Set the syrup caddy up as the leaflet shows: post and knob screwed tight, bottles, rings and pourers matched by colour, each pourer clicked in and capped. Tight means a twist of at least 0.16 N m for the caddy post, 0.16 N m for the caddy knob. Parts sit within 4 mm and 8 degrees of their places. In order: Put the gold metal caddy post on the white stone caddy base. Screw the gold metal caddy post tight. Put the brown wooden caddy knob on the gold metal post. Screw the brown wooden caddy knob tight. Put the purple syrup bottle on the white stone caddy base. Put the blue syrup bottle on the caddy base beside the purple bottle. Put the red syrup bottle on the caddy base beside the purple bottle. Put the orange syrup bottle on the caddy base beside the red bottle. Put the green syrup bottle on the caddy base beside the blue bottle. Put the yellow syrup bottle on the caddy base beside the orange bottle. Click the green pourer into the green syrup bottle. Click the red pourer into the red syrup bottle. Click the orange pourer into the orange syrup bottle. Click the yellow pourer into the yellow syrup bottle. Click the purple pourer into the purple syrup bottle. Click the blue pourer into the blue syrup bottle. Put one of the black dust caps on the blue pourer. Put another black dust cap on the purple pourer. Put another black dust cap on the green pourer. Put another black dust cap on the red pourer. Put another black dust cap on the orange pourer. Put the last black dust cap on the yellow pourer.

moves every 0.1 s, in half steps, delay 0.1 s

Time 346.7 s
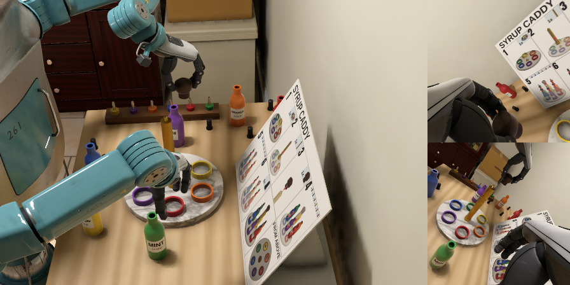C539 R475692445500600500534500594059t515510624i521584625m504584625e408656388 L476685530496600508410500457033t515478624i524429625m506430625e458640588

L484486473500476500500t502485497e502452453
L485486471500476500500e502456453
L486488469500478500500e501464454
L487490470499478502500t502488498i499507499m500505499e499470453
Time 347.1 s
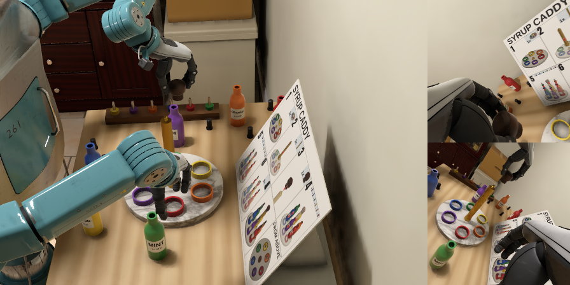C539 R474692445500600500534500594059t515510624i521584625m504584625e408656388 L473683524495600508418500442033t515478624i524429625m506430625e458630578

L487496472499480502500t502487497e498472457
L487502472500484500500t502486497i499508498m499505498e496470456
L487506472500486500500m499506498e493470457
L487508472500488500500t501487497m500505498e492474459
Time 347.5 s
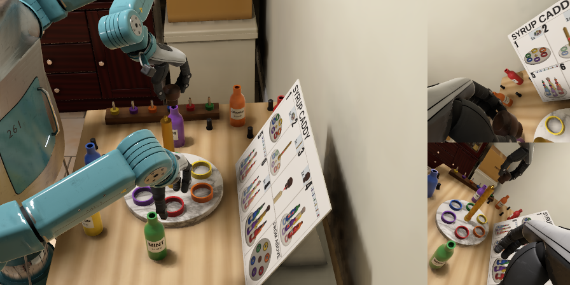C539 R474692445500600500534500594059t515510624i521584625m504584625e408656388 L470682518493600507426500433033t516477624i524429625m506430625e458626571

L488508474500490500500e493480462
L489506477500490500500
L490504484500492500500t501486497e494488475
L494504489500496500500
